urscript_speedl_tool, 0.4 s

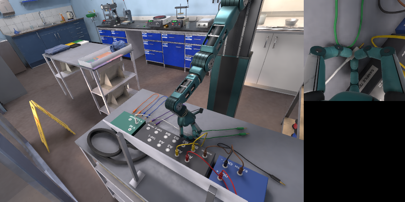R 146 674 531, 33 86 -40, -34 -29 -90, 9, tips 0 -14 137, 8 5 134, -13 7 137. Base. Camera 1503, -7 60 79, 99 12 0

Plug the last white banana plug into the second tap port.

speedl(in_tool([0.016, 0.012, -0.042, -0.13, -0.08, -0.11]), a=5)
rq_move(255)
set_thumb([0.000, 0.000, 0.000])
set_index([0.004, 0.001, 0.003])
set_middle([0.000, 0.000, 0.000])
set_base([0.000, 0.000, 0.000])
